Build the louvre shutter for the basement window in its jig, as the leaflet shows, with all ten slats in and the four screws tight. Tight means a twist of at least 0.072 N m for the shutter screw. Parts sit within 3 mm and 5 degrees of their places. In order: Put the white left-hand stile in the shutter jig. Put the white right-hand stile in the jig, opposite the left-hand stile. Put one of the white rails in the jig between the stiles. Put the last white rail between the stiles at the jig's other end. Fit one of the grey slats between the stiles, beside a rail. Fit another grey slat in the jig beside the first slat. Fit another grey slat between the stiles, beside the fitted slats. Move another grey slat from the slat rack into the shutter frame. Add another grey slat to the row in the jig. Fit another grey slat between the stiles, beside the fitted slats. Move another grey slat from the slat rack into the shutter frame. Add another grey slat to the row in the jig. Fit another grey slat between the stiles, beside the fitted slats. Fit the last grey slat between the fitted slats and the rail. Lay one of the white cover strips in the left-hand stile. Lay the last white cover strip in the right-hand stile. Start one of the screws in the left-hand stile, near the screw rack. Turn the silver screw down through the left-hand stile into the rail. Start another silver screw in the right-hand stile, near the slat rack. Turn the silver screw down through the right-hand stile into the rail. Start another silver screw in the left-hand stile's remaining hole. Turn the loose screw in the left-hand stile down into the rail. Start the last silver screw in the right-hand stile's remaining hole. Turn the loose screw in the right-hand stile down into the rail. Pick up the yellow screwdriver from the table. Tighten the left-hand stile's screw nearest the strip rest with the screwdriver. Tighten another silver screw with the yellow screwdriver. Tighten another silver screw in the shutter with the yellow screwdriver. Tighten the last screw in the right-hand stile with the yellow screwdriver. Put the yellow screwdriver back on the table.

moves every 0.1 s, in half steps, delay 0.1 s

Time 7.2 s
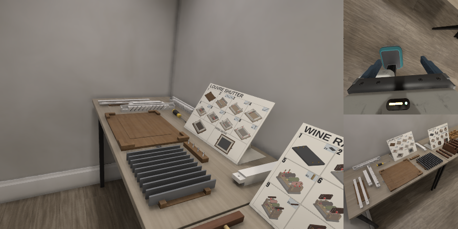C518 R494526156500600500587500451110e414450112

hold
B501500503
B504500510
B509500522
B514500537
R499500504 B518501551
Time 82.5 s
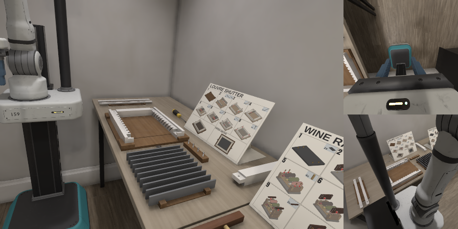C518 R370532398500600499410499456056e343424472

B502474494
B508474497
R499502496 B516474502
B523476511
R504500501 B530477516
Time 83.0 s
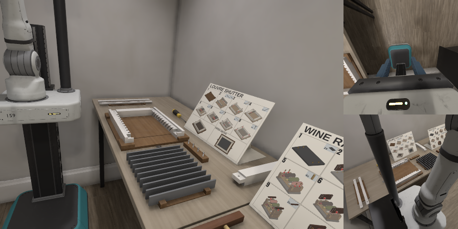C518 R366532390500600500408500460056e344424468

B536477517
B541478518
B546479518
B550479519
B553480519
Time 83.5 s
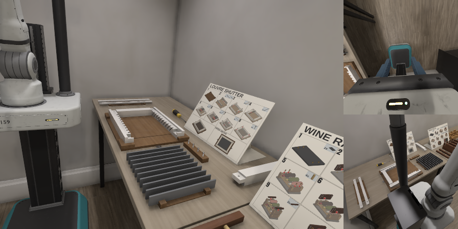C518 R374532372500600500408499461056e351424450

B555481519
B557482519
B556482519
B554483519
R500500502 B552484519
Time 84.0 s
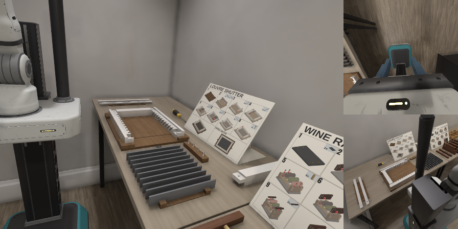C518 R384532349500600500408499461056e362424425

B549484519
B545485519
B540485519
B534486519
B528486519
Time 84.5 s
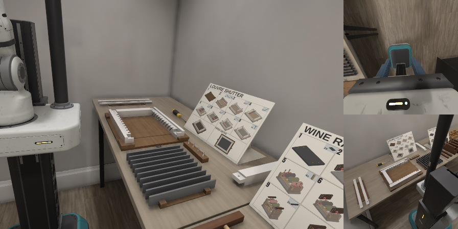C518 R394532326500600500408499461056e371424403

B521486519
B514486519
B507486520
B503487522
B502487523
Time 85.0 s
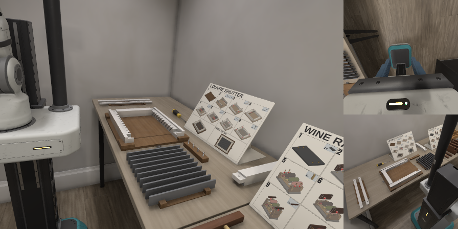C518 R398532319500600500409500459056e375424394

B503487527
B505487535
B507487545
R500500500500498500500 B508488556
R502500500 B509488568
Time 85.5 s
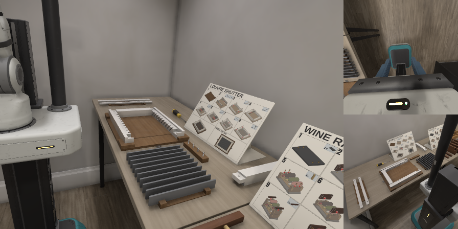C518 R405532319500600500411500454056e377424393

B510489577
R502500502 B511489587
B512490596
B513491607
B514492617
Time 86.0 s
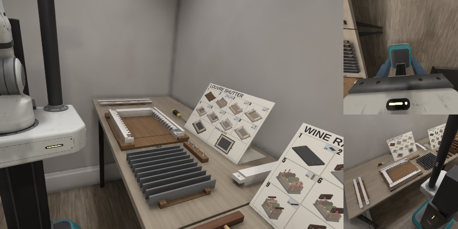C518 R422532323500600500420499440056e382424391

B515494625
B515494631
R498498502 B516496636
B517498637
B516497639
